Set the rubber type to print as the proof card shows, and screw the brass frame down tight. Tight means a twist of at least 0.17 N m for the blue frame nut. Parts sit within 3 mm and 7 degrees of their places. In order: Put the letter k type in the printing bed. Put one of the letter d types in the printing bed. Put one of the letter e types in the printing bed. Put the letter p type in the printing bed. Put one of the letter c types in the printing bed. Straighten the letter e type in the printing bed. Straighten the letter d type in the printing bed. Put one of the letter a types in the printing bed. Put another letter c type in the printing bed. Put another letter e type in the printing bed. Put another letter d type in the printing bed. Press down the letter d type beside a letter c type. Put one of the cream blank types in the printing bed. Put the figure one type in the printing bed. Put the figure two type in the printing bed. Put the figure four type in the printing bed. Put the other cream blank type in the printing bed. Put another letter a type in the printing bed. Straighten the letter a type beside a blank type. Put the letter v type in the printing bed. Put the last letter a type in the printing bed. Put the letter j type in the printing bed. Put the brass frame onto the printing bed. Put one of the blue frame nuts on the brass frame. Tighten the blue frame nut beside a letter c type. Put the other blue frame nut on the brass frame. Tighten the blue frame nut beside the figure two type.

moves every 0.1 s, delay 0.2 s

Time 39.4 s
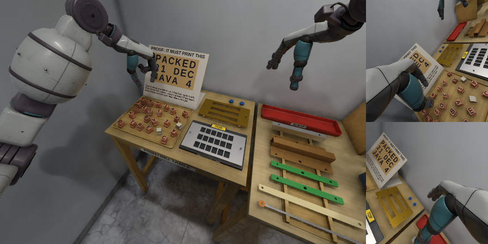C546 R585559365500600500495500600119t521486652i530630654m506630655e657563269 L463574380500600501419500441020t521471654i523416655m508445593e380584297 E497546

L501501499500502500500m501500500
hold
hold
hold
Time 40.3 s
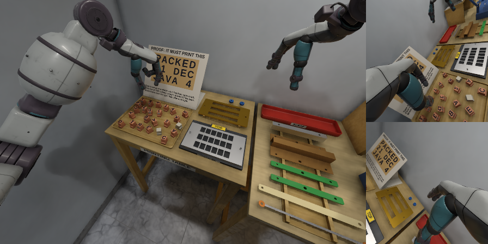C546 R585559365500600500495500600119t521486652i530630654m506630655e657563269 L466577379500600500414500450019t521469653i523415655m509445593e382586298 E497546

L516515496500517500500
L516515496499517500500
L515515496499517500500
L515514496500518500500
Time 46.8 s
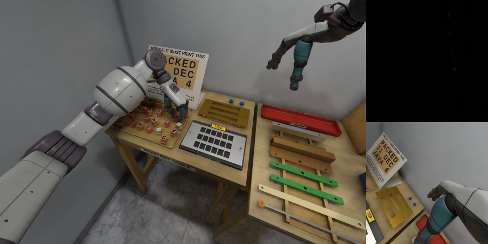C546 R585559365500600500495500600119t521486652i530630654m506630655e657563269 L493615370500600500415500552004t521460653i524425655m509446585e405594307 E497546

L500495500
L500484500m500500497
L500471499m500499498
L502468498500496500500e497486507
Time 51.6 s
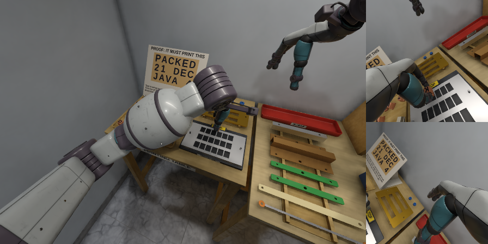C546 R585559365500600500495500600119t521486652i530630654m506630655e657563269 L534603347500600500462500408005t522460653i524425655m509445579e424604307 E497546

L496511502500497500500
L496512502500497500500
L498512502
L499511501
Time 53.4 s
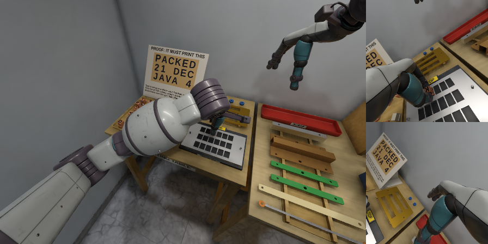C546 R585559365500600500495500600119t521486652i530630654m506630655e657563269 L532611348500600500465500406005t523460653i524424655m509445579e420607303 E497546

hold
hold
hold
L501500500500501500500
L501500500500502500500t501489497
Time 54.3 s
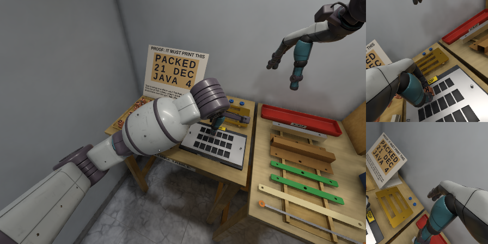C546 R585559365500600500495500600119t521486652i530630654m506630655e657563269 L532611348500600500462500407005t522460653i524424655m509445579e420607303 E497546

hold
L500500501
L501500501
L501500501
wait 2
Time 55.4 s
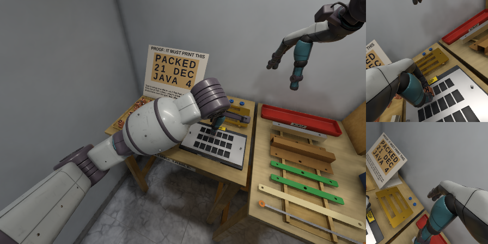C546 R585559365500600500495500600119t521486652i530630654m506630655e657563269 L533611348500600500462500407005t522460653i524425655m509445579e421607303 E497546

hold
hold
hold
hold
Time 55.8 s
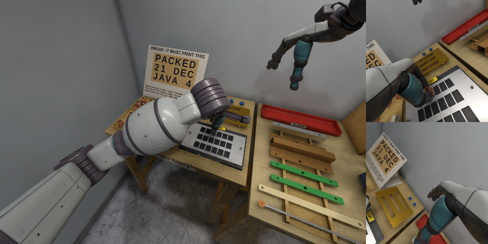C546 R585559365500600500495500600119t521486652i530630654m506630655e657563269 L532611348500600500462500407005t522460653i524425655m509445579e421607303 E497546

Lt501488496
L500501501t502484495i502515495
L500502501
L500503500
hold
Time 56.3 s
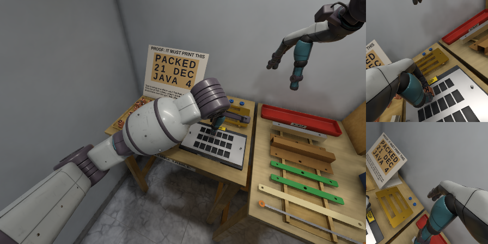C546 R585559365500600500495500600119t521486652i530630654m506630655e657563269 L532611348500600500462500407005t522460653i524425655m509445579e421607303 E497546

hold
hold
L500501501
L501501500
L500501500
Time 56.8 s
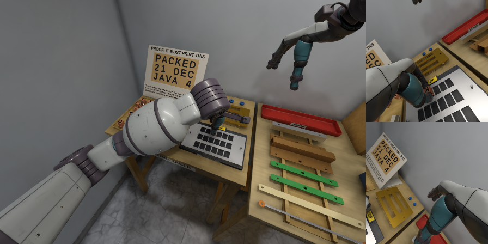C546 R585559365500600500495500600119t521486652i530630654m506630655e657563269 L533611348500600500462500407005t522460653i524425655m509445579e421607303 E497546

L499500500
hold
hold
L500501500
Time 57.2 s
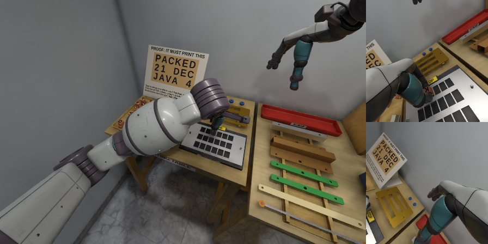C546 R585559365500600500495500600119t521486652i530630654m506630655e657563269 L532611348500600500462500407005t522460653i524425655m509445579e421607303 E497546

L500502500
L500503500
L500503500
L500503500
L500503500
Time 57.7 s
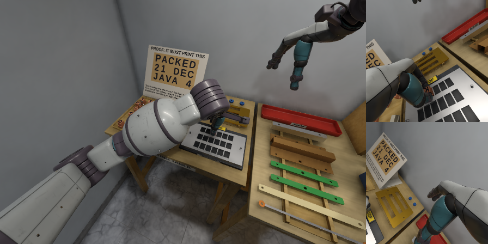C546 R585559365500600500495500600119t521486652i530630654m506630655e657563269 L532612348500600500462500407005t522460653i524425655m509445579e420608303 E497546

L500503500
L500503500
hold
L500504500
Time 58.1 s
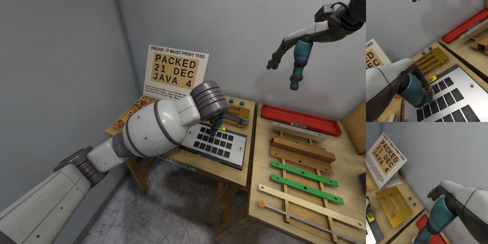C546 R585559365500600500495500600119t521486652i530630654m506630655e657563269 L532613348500600500462500407005t522460653i524425655m509445579e420608302 E497546

L500504500500500500500
L500503500501500499500
hold
L500503500501500499500
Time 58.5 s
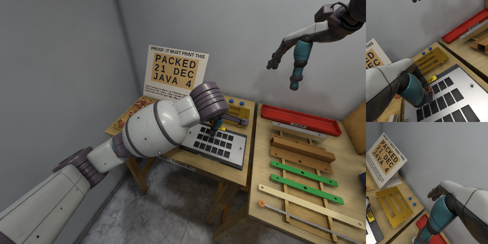C546 R585559365500600500495500600119t521486652i530630654m506630655e657563269 L532613348501600501463501407004t522460653i524425655m509445579e420608302 E497546

L500503500500500500500
L500500501
hold
hold
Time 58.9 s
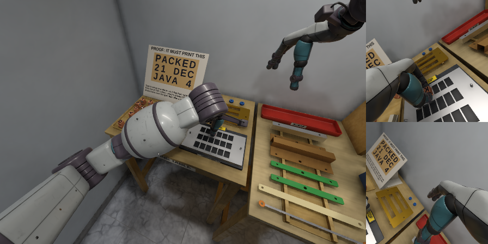C546 R585559365500600500495500600119t521486652i530630654m506630655e657563269 L532613348501600501462501407004t521459653i524425655m509445579e419609302 E497546

L500500500
hold
Lt501491498i502509498
Lt500499500i500501500
Lt500501500i500499500
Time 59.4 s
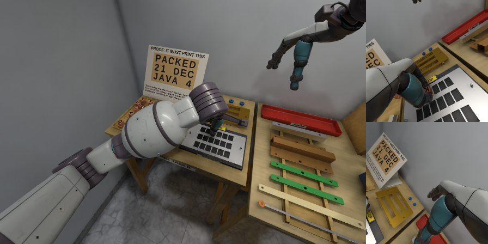C546 R585559365500600500495500600119t521486652i530630654m506630655e657563269 L532613348501600501462501407004t522459653i524425655m509445579e420609302 E497546

hold
Lt500501500
Li499499500
Lt500501500
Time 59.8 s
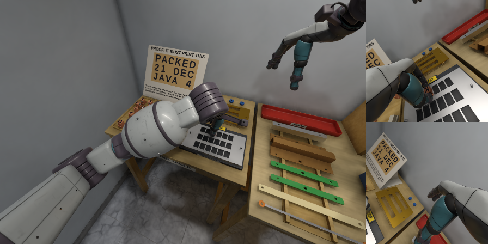C546 R585559365500600500495500600119t521486652i530630654m506630655e657563269 L532613348501600501462501407007t522461653i524423655m509445579e420609302 E497546

hold
Lt500502500
hold
hold
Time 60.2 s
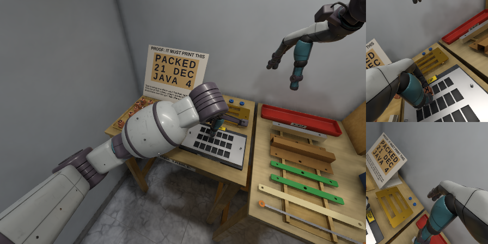C546 R585559365500600500495500600119t521486652i530630654m506630655e657563269 L532613348501600501462501407008t522462653i523422655m509445579e420609302 E497546

Lt501501500
hold
Lt501500499
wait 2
L500499500t500500501i500500499
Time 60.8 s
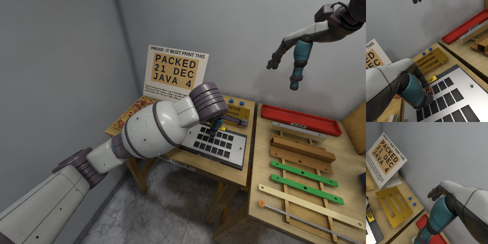C546 R585559365500600500495500600119t521486652i530630654m506630655e657563269 L532613348501600501462502407009t522463652i523422655m509445579e420609302 E497546

L500497500
L500492500t499500501i500499500m500500502
L499487501m500501506
L498483501m500501505
L493483503500499500500t500502500i500498500m500501508
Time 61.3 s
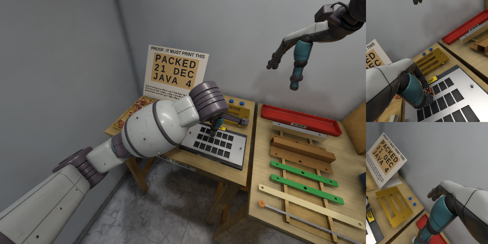C546 R585559365500600500495500600119t521486652i530630654m506630655e657563269 L532611348501600501462502407010t522463653i523422654m509445580e420608302 E497546

L485487506500497500500
L474491511500495500500m499500506
L464495516499493500500e474495495
L457499519499492500500m500499503
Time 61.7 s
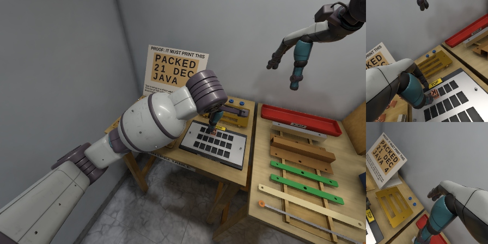C546 R585559365500600500495500600119t521486652i530630654m506630655e657563269 L529605350502600501464502407011t522465653i523420655m509446589e419606304 E497546

L455500520500492500500
L455501520500492500500
L456501520500492500500
L456502520500491501500e472494490
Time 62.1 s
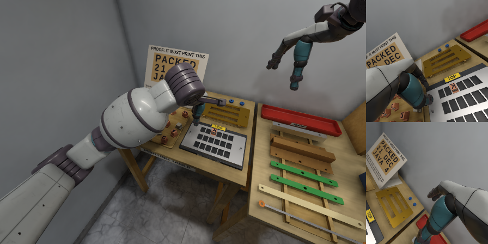C546 R585559365500600500495500600119t521486652i530630654m506630655e657563269 L512604357502600501475501403012t522465653i523419655m509446593e407604301 E497546

L456502521500491501500
L456501521500491500500
L456501519500492500500
L455500519500492500500
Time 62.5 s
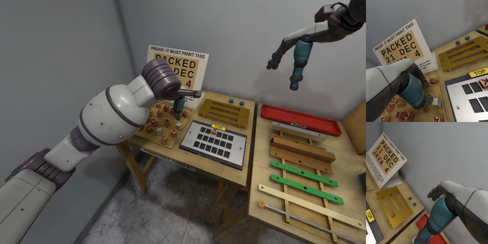C546 R585559365500600500495500600119t521486652i530630654m506630655e657563269 L493604366502600501487501401013t522465653i523419655m509445593e396602296 E497546

L455501521500492500500e477492489
L456502521500491501500
L459502519501492501500
L467505515500493500500
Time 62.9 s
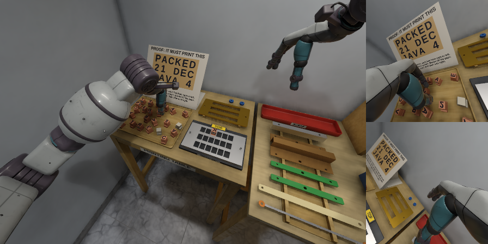C546 R585559365500600500495500600119t521486652i530630654m506630655e657563269 L474605374502600500499500400013t522465653i523419655m509445593e386601291 E497546

L477510511500495500500
L487515507
L494519503
L498519501
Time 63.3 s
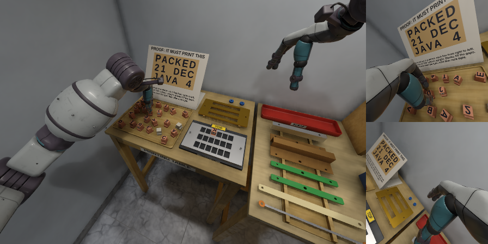C546 R585559365500600500495500600119t521486652i530630654m506630655e657563269 L460607381502600500509500400013t522465653i523419655m509445593e380600287 E497546

L500516500
L500511500
L500506500
L500503500500499500500
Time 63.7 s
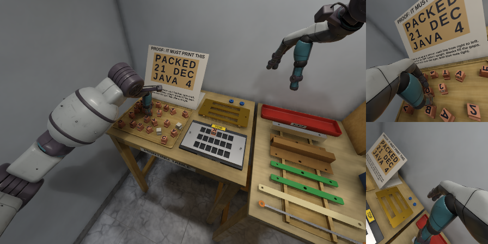C546 R585559365500600500495500600119t521486652i530630654m506630655e657563269 L459614382502600501509501400013t522465653i523419655m509445593e379602284 E497546

Le498498501
hold
hold
hold
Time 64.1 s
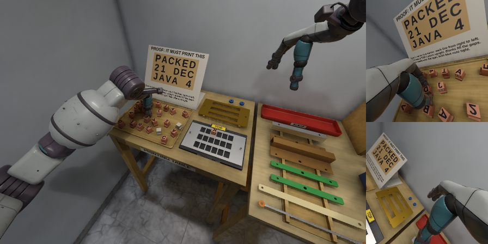C546 R585559365500600500495500600119t521486652i530630654m506630655e657563269 L459616382502600501510501401013t522465653i523419655m509445593e379603283 E497546

L501498501500501501500
L501496501t500498500i500501500
L500496501499500501500t500494500i500504500
Li500504500
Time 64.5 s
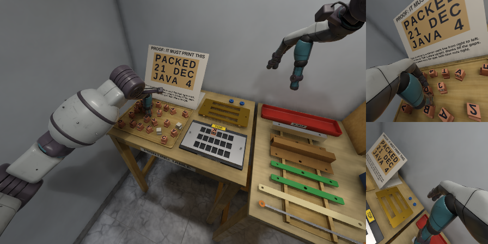C546 R585559365500600500495500600119t521486652i530630654m506630655e657563269 L459615382501600501510501400013t522465653i523419655m509445593e379602284 E497546

L500500500t499495500i500505500
Lt500499500i500501500
Lt501495498i501505498m500500499
Lt501489497i501510497m500501496
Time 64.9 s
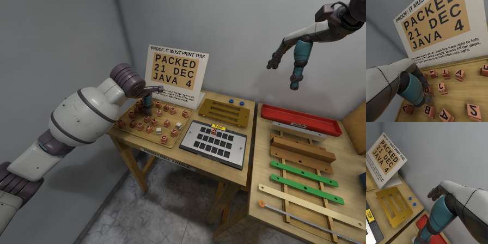C546 R585559365500600500495500600119t521486652i530630654m506630655e657563269 L459615382500600500510500400006t521460654i523423655m509445593e380601285 E497546

Lt501486496i502513496
Lm500500496
Lt501486496i502513496m500500496
Lm500500496
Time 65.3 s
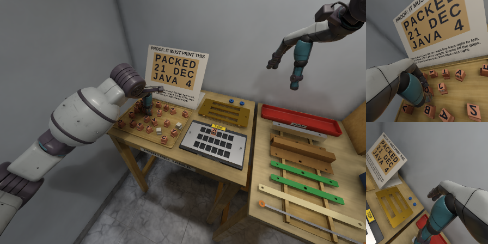C546 R585559365500600500495500600119t521486652i530630654m506630655e657563269 L459615382500600500510500400004t521459653i524424654m509446589e380601285 E497546

Lm500500496
hold
Lt502487496m500500496
L500499500
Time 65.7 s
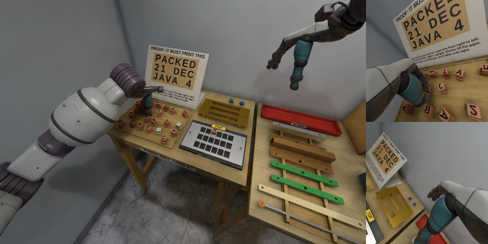C546 R585559365500600500495500600119t521486652i530630654m506630655e657563269 L459615382500600500510500400004t521459653i524424654m509446584e380601285 E497546

L500497501m500500497
L500493501m500499497
L500490500
L500485500
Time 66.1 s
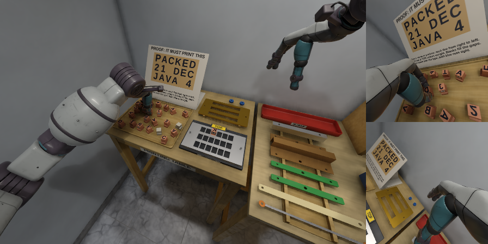C546 R585559365500600500495500600119t521486652i530630654m506630655e657563269 L459614382500600500510500400004t521459653i524424654m509446580e380601285 E497546

L500481500
L502480499500501500500
L507482496
L517487492500503500500
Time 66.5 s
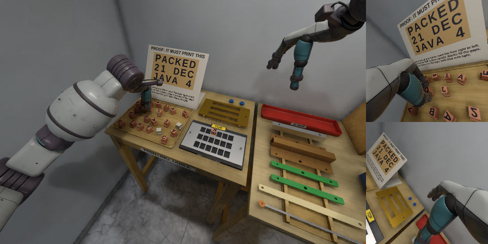C546 R585559365500600500495500600119t521486652i530630654m506630655e657563269 L459607382500600500510500400004t521459653i524424654m509445579e380599287 E497546

L526491488500505500500
L534495484500507500500e512500509
L538497482500508500500
L542500480500509500500
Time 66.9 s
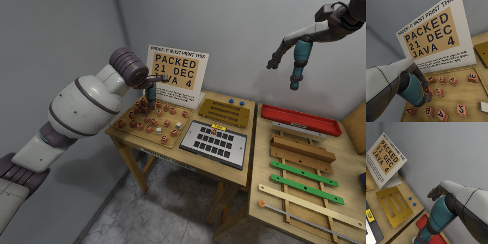C546 R585559365500600500495500600119t521486652i530630654m506630655e657563269 L467602378500600500504500400004t521459653i524424654m509445579e383598290 E497546

L543501480500509500500
L544501480500509500500
L544500480499509500500e522503512
L545501478499509500500
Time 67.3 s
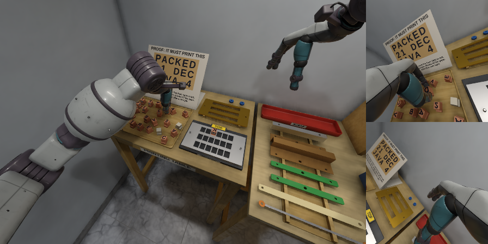C546 R585559365500600500495500600119t521486652i530630654m506630655e657563269 L484602370500600501491501400004t521459653i524424654m509445579e390600294 E497546

L544500479500508500500
L543500479500508500500
L542499480500509499500
L539501482499509499500e523502509
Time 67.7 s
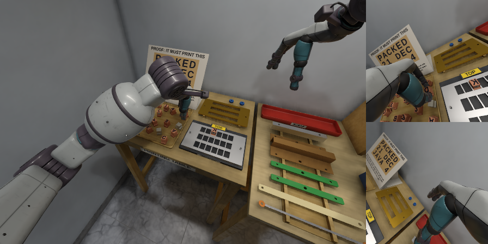C546 R585559365500600500495500600119t521486652i530630654m506630655e657563269 L503602361499600501479501402004t521458653i524424654m509445579e401602299 E497546

L533503485499507500500
L523505489500505500500
L513506493500503499500
L506505497
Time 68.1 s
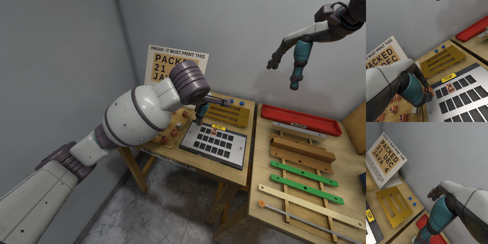C546 R585559365500600500495500600119t521486652i530630654m506630655e657563269 L519603354499600500468500405004t521458653i524424654m509445579e411603303 E497546

L502502499
hold
L500500500
hold
hold
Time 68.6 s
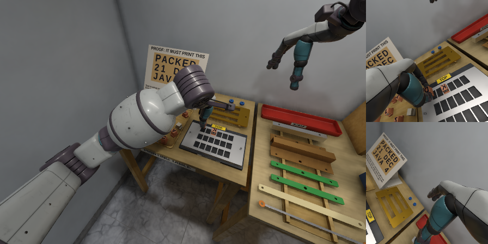C546 R585559365500600500495500600119t521486652i530630654m506630655e657563269 L521604352500600500466500406004t521458653i524424654m509445579e413604303 E497546

L500501500
L501502499500499500500
L501506499500498500500
L500509500500498500500
L499511501
L500510501500499500500
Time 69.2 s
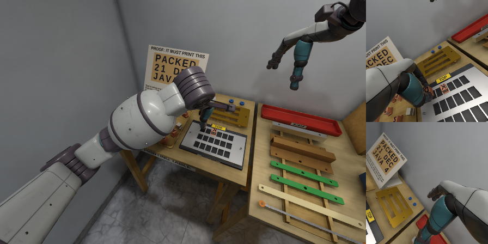C546 R585559365500600500495500600119t521486652i530630654m506630655e657563269 L521606352500600500468500405004t521458653i524424654m509445579e414605302 E497546

L500507500
L501504500t503487496
hold
hold
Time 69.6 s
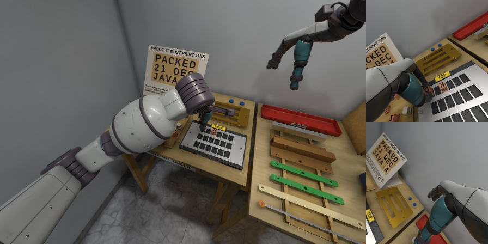C546 R585559365500600500495500600119t521486652i530630654m506630655e657563269 L521610352500600500469500405004t521458653i524424654m509445579e413607301 E497546

hold
hold
L500501500
L500502500
L500503500
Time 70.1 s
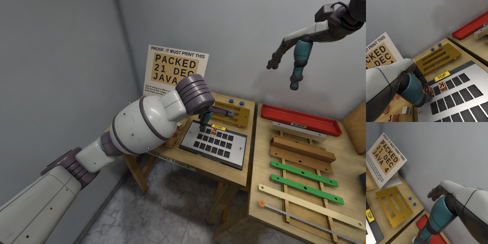C546 R585559365500600500495500600119t521486652i530630654m506630655e657563269 L521610352500600500469500405004t522458653i524424654m509445579e413607301 E497546

L500503500
hold
hold
L500501500
